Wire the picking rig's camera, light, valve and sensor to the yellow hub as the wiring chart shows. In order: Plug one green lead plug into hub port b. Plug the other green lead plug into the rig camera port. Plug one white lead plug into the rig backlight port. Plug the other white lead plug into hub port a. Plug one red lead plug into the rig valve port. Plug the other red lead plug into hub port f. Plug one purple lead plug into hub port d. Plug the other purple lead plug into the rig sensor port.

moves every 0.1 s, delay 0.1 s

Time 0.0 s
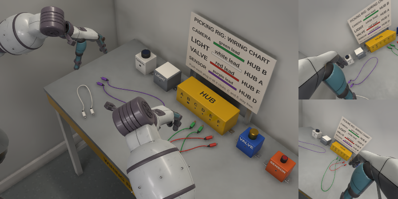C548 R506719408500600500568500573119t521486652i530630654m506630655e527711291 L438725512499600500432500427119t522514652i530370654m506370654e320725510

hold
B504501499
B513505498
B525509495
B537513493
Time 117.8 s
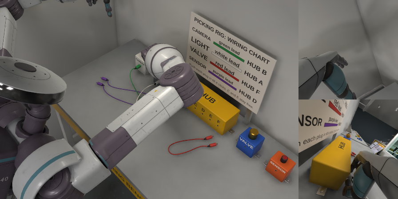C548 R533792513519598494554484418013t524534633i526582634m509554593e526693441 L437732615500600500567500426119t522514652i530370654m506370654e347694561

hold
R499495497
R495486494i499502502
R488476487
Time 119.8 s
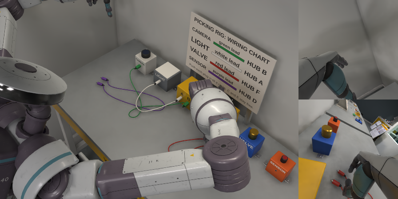C548 R561792455493598516536518408012t524535633i526581635m509554593e551692368 L437732615500600500567500426119t522514652i530370654m506370654e347695561

hold
R501501499
hold
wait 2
R500501500
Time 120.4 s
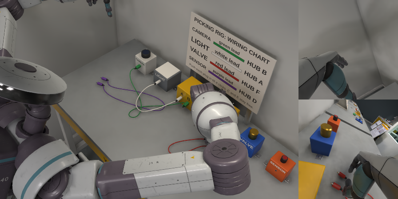C548 R562794454494598516536518408012t524535633i526581635m509554593e552694366 L437732615500600500567500426119t522514652i530370654m506370654e347695561

R501503501
R502505501499499500500
R502506501
R502506501
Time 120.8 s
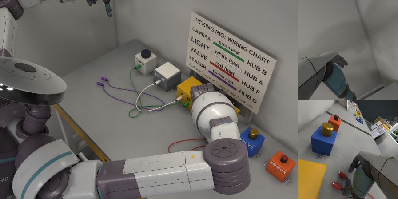C548 R562795454493599516537517409012t524535633i526581635m509554593e552694367 L437732615500600500567500426119t522514652i530370654m506370654e347695561

R502505501
R502505500
R502505500
R502505501
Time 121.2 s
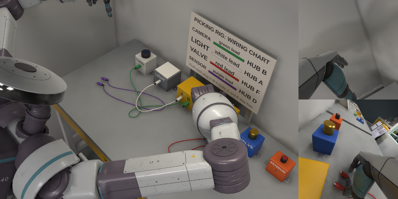C548 R563798455493599515537517409012t524535633i526581635m509554593e552696368 L437732615500600500567500426119t522514652i530370654m506370654e347695561

R502505501
R502505501
R502506500
R501506500
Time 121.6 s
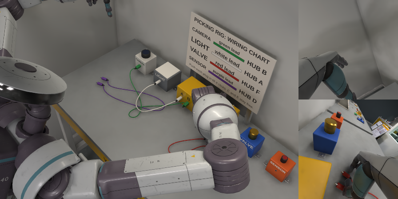C548 R564800455493599515537517409012t524535633i526581635m509554593e553697369 L437732615500600500567500426119t522514652i530370654m506370654e347695561

R500506500
R500500500
hold
R500500501
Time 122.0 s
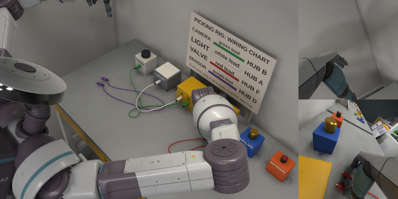C548 R564800455494599515537517409012t524535633i526581635m509554593e553697369 L437732615500600500567500426119t522514652i530370654m506370654e347695561

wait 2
R500500500
R500500499i499501500
R501500496500499500500
R502500494499499499500
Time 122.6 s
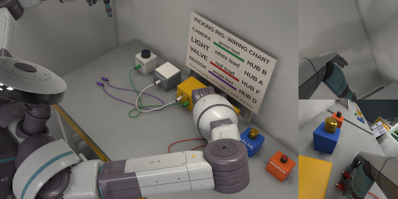C548 R564801455494599515537517409012t524535633i526581635m509554593e553697369 L437732615500600500567500426119t522514652i530370654m506370654e347695561

R503500493497500499500
R503501493495500498500
R502502494492500497500i500499500
R501502497491500496500
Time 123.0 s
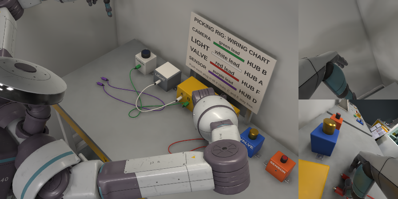C548 R565800452495599513538514408012t524536633i526582635m509554593e553697369 L437732615500600500567500426119t522514652i530370654m506370654e347695561

R500501500492500496500
R500501500494500497500
hold
hold
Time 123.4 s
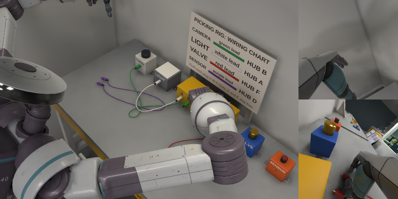C548 R566801451500600501538501408011t524536633i526581635m509554593e552696375 L437732615500600500567500426119t522514652i530370654m506370654e347695561

R500502500499500500500
Rt500499500
hold
hold
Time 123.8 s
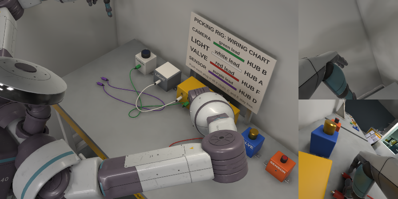C548 R566801450500600500538500408011t524536633i526581635m509554593e552696376 L437732615500600500567500426119t522514652i530370654m506370654e347695561

hold
R499501499
R498503499
R498503499
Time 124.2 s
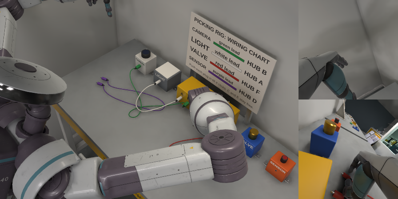C548 R566801450501600500538499408012t524535633i526581635m509554593e552696376 L437732615500600500567500426119t522514652i530370654m506370654e347695561

R498503500
R500503500i500501501
R501503500
R502503501t500501500
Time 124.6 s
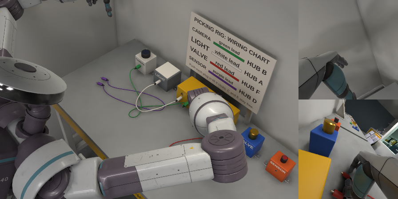C548 R565802450501600499538499408012t524535633i526580634m509554593e552697376 L437732615500600500567500426119t522514652i530370654m506370654e347695561

R503503501i499502502
hold
hold
Rt500500501
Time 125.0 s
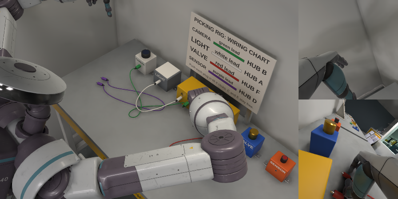C548 R566802450501600499538499408011t524536633i526580634m509554593e552697377 L437732615500600500567500426119t522514652i530370654m506370654e347695561

Ri499503502
Ri499502502
R501503500t500503500i500498501
R501502500t500504500i500496501
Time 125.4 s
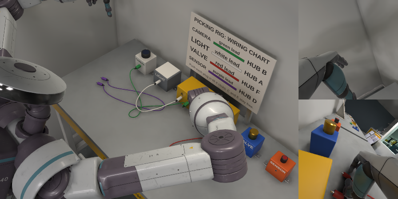C548 R566802450501600499538499408011t524536633i526580635m509554593e552697377 L437732615500600500567500426119t522514652i530370654m506370654e347695561

hold
Rt500503500i500496501
R500501500i500496501
Rt500502500i500496501
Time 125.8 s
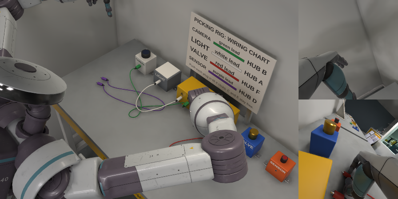C548 R566802450501600499538499408005t524540633i526576635m509554593e552697376 L437732615500600500567500426119t522514652i530370654m506370654e347695561

Rt500503500i500495501
Rt500500499i500500501
Rt500502498i500498499m500500499
R500501501t501505497i501496497m500500496
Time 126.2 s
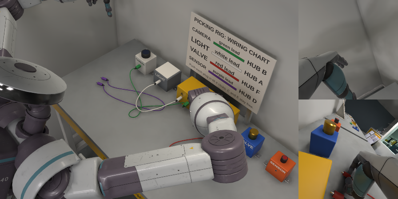C548 R566801450501600500538499408001t524541634i527572636m509554593e552697376 L437732615500600500567500426119t522514652i530370654m506370654e347695561

Rt501508496i501493496
R500501500t501507497m500500496
Rt501508497i501493497m500500496
R500501500t501507498m500500496
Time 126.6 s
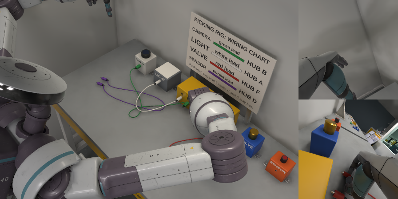C548 R566802450501600499538499408000t524543632i527571634m509554589e552697376 L437732615500600500567500426119t522514652i530370654m506370654e347695561

Rm500500496
Rm500500496
hold
Rm500500496
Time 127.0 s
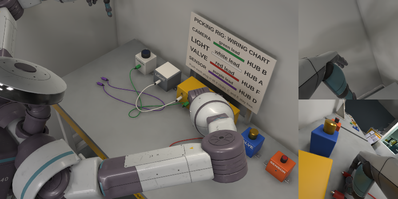C548 R566802450501600500538499408000t524543632i527571634m509554583e552697377 L437732615500600500567500426119t522514652i530370654m506370654e347695561

hold
hold
R500490500m500501499
R500478499
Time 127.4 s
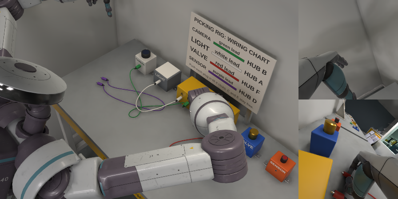C548 R566802450501600500538499408000t524543632i527571634m509554579e552697377 L437732615500600500567500426119t522514652i530370654m506370654e347695561

R499465497500497500500
R497459493500495500500
R495454486500493500500e493475474
R494457478500492500500
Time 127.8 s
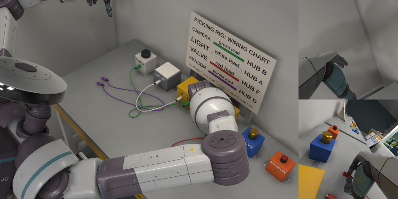C548 R565789449501600500542499409000t524543633i527571635m509555579e551691371 L437732615500600500567500426119t522514652i530370654m506370654e347695561

R495468467500491500500
R497484459500492501500
R502504458499492501500e498515451
R507519462499492500500e500527456
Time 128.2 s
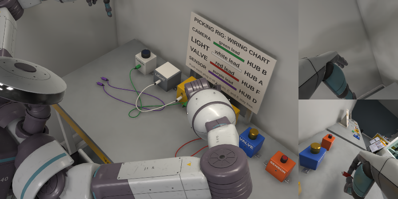C548 R563775436501600501553500415000t524543633i527571635m509555579e548685352 L437732615500600500567500426119t522514652i530370654m506370654e347695561

R508526470500494500500
R507524477500495500500
R505518483500496500500e499520481
R503514488500497500500e500522483
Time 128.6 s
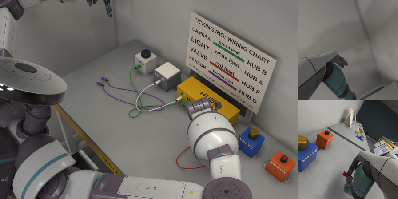C548 R566783423500600501560500420000t524543633i527571635m509555579e548695336 L437732615500600500567500426119t522514652i530370654m506370654e347695561

R502508493
hold
R501499500500500499500
hold
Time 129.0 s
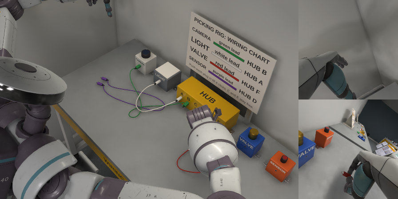C548 R567787419500600501563500423000t524543633i527571635m509555579e548701332 L437732615500600500567500426119t522514652i530370654m506370654e347695561

hold
hold
hold
R507500507
R516500515
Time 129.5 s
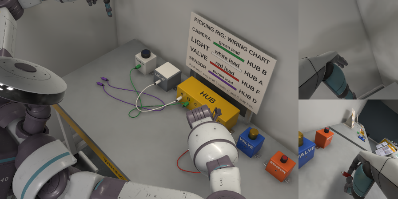C548 R567787419501600500563500423000t524543633i527571635m509555579e548701332 L437732615500600500567500426119t522514652i530370654m506370654e347695561

R525501523499501501500
R530501527
R531503528500501500500e506495530
R528507526
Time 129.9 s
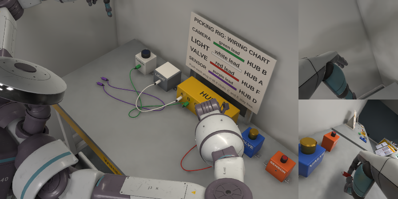C548 R575787426500600500562500422000t524543633i527571635m509555579e550700341 L437732615500600500567500426119t522514652i530370654m506370654e347695561

R524509521
R519511517t502507497
R514508512
R510504510
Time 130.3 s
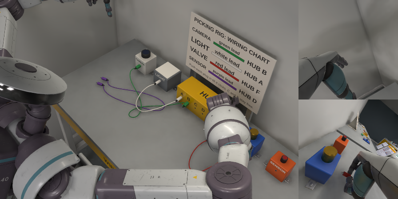C548 R586791437499600499562500421000t524543633i527571635m509555579e552700353 L437732615500600500567500426119t522514652i530370654m506370654e347695561

R507501506
R505500504
R504499503
R503500503
